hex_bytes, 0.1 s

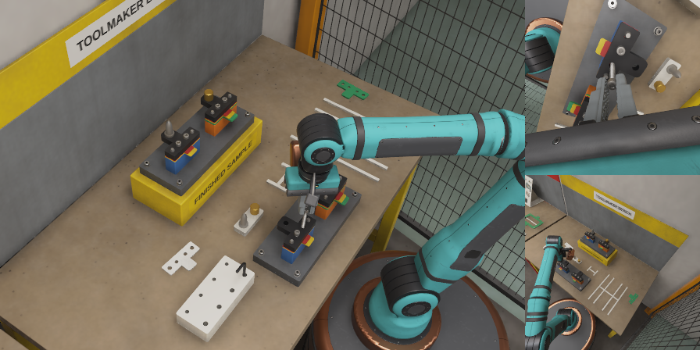R 173 1129 884, 0 100 0, -99 0 -12, 12. Camera 1292, 5 76 65, 100 -7 0

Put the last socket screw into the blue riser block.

7FD80581B800800800FFF
